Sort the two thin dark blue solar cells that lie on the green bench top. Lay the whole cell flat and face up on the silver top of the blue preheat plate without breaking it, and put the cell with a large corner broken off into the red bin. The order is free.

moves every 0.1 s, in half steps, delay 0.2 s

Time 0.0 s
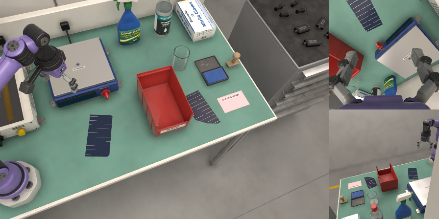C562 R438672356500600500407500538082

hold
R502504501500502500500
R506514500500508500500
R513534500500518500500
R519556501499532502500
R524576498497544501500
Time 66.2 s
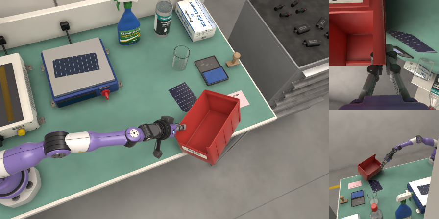C562 R536722347563565542423546544003

R485500488498488499500
R480498490499494502500
R478498492499496504500
R477498494
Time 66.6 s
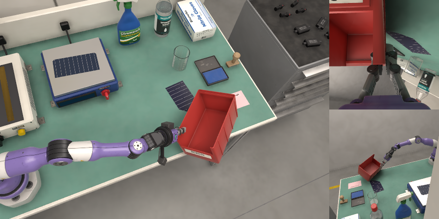C562 R534723344559565549419547536003

R477500494497496501500
R477500494
R476500495
R476500495
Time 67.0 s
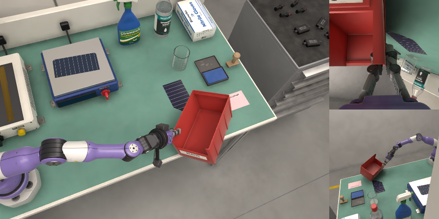C562 R529722342557565550418546534003

R477500494
R477500494
R477500494
R479500492
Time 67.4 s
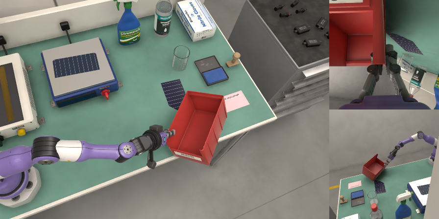C562 R524722341557565550418546534003

R487500495
hold
hold
R502492501
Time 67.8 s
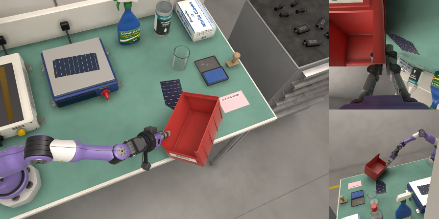C562 R520722340557566550418545534003

R504484501496500500500
R503478503494500500500
R502478505494500498500
R502478507495502496500
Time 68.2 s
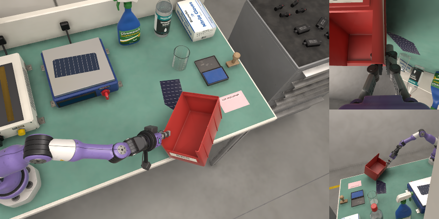C562 R520721340556567548417545533003

R500478511495500496500
R501472522489494496500
R499466536483490494500
R498464546482486491500
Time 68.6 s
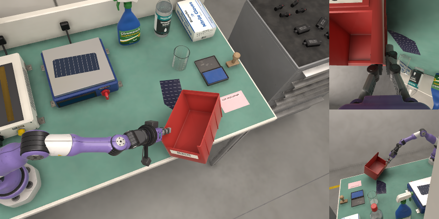C562 R520717342556570545417546531003

R498468551480484490500
R499474553480482490500
R499478553483482489500
R502482548485484488500
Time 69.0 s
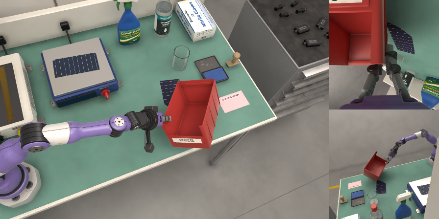C562 R520709352553576538416553513003

R503486544487484489500
R505492544489484489500
R507494545490484488500
R511498545490484488500
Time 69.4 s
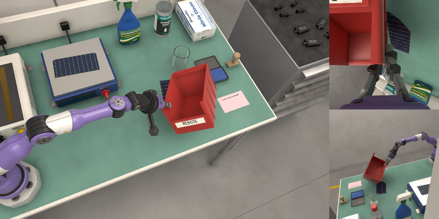C562 R520706363553577535419558495003

R511500540492486488500
R508500524495492492500
R505496508
hold
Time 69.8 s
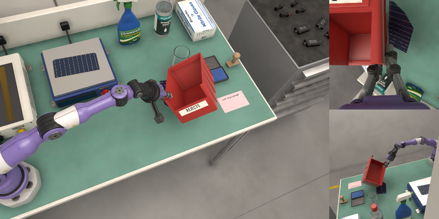C562 R521707371554577534423562482003

R503496503503500497500
hold
hold
hold
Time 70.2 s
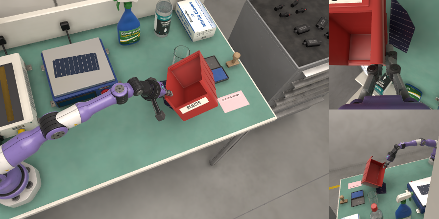C562 R521706372554577534424562480003

hold
R504496501
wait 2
R504498501
hold
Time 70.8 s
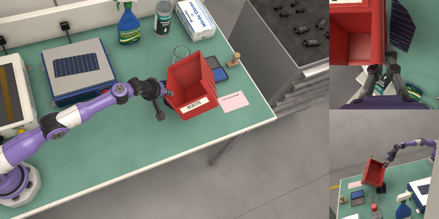C562 R521706372554577534424562481003

hold
R503502503
R503508503503502497500
R501512503
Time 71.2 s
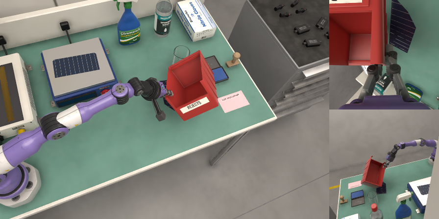C562 R522706372554577534424562481003

R501512503
R501510503
R501510503501502498500
R497504501
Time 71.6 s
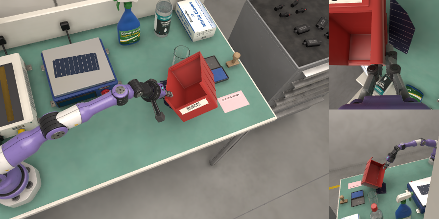C562 R522710372555576534424563482003

R490502498
R486500497497500501500
R486498497
R486498497499498504500
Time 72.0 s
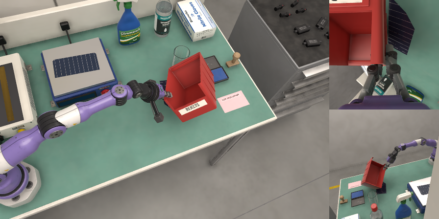C562 R521711373556576534425563483003

R485498494499498504500
R484498492498496506500
R483496489498492506500
R483494487496492505500
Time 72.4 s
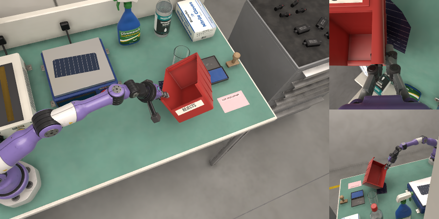C562 R517710372554577534423561482003

R485496488496492505500
R486498486499492504500
R485498484499490504500
R483496483497490503500
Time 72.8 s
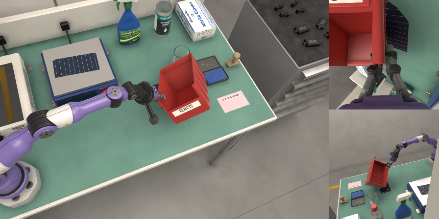C562 R514709369548580536422558476003

R483498483497490501500
R483500483497490501500
R485498484497492501500
R492498488
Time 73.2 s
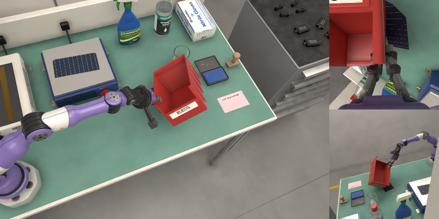C562 R510709365544581539423557470003

R497500497500498500500
hold
hold
hold
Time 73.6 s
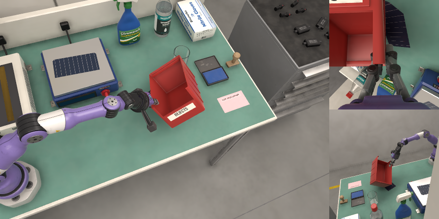C562 R509709363543581540424556468003

R500500500
R498500499
R496502499
hold
hold
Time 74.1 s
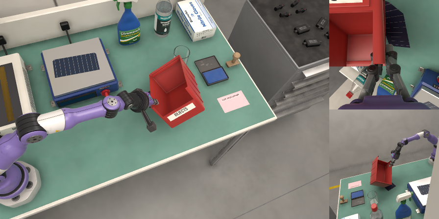C562 R508709363543581540424556468003

hold
R503494503498496499500
R509488505497492497500
R513488505497490497500
R517490500498488495500
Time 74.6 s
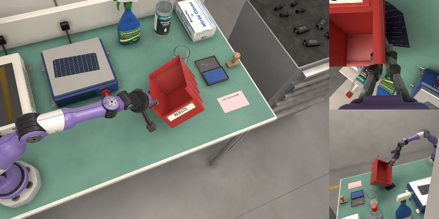C562 R509709364543581540424556467003

R522492493497482490500
R528494489499478487500
R530494488499478487500
R530496488499480487500
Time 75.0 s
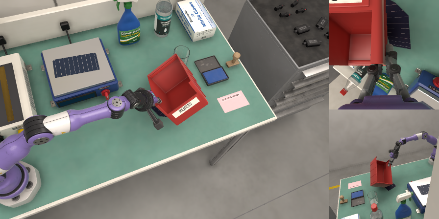C562 R513707363540581543432558455003

R520500492502486490500
R510504497
R504508500
R503510499503500499500
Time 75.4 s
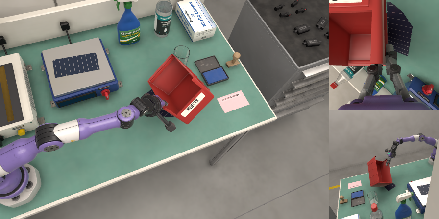C562 R517707361540579547442561446003

R497508497
R491506495
R486502491498500499500
R485500488
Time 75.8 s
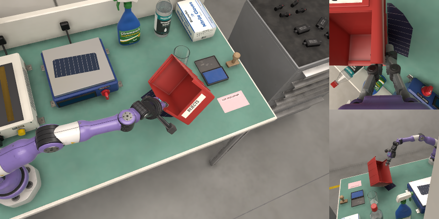C562 R517708360540578548443562447003

R484498486497500501500
R482500485
R480500484497500501500
R480498484
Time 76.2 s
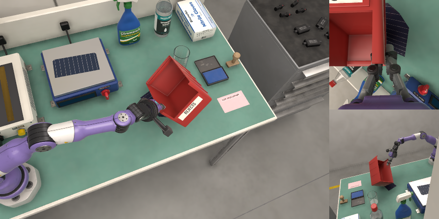C562 R514708357540578547442562447003

R480498484498500499500
R479500482
R479500482498502499500
R478498483
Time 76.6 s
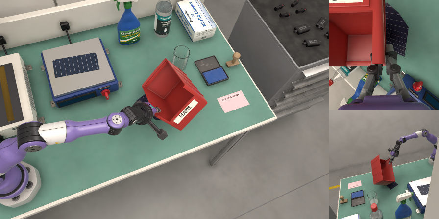C562 R510708354540579546442561446003

R478498483
R478500483498500499500
R480500484498502499500
R482500485
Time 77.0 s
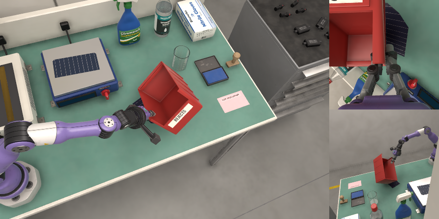C562 R505708350541579545442561447003

R488500491
hold
hold
R490500492498500499500
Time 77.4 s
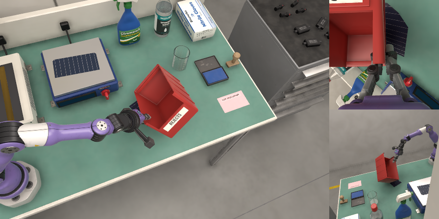C562 R502708348542579545441561447003

R480500484
R479498482498502499500
R478498483
R478500483496502499500
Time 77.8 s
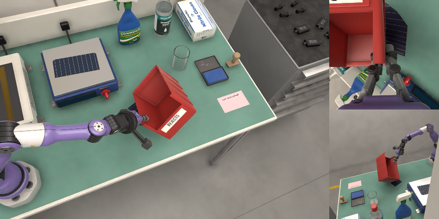C562 R499708345543579544441561447003

R478500483
R478500483498502499500
R478500483498504499500
R478500483
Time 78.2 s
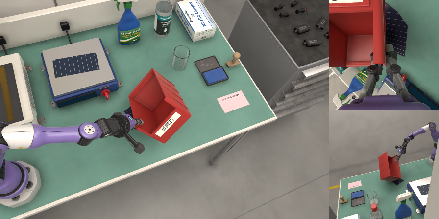C562 R494708342545579543441562448003

R478500483498502499500
R478500483498504499500
R477500483
R477500483497504501500
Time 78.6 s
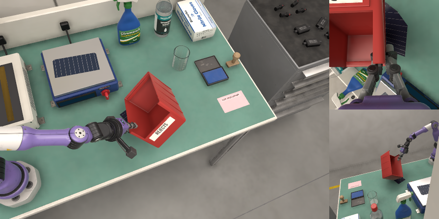C562 R490708339546578541441562449003

R478500485498504499500
R478500485498504499500
R478500485497504501500
R478500485497506501500
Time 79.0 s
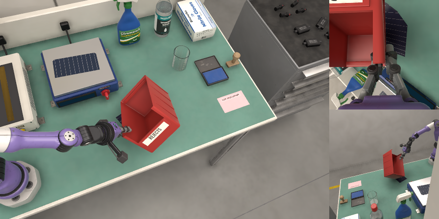C562 R485708335548578539439562451003

R475500486498506499500
R475500486498506499500
R477502487497506501500
R477502487497506501500
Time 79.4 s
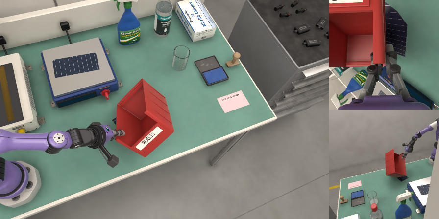C562 R480708332550578537437562453003

R477500487498506499500
R486500493497504501500
hold
hold
